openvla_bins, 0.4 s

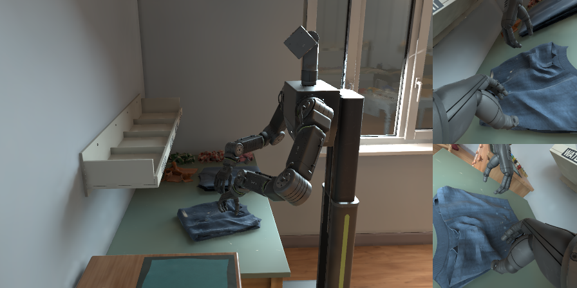R 44 220 1814, 2 95 31, -57 27 -78, 42, tips 13 11 105, 17 64 105, 3 66 105, -11 65 102, -23 69 92. L 60 283 1617, 3 95 31, 75 18 -63, 43, tips 13 -11 105, 17 -66 105, 4 -66 105, -10 -66 102, -23 -62 92. Base. Camera 867, -2 -95 -31

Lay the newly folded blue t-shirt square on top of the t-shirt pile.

141 147 139 126 106 121 93 128 132 128 128 124 128 128 123 128 128 124 128 128 123 128 162 146 142 127 92 116 93 128 124 128 128 133 128 128 133 128 128 133 128 128 133 128 128 128 128
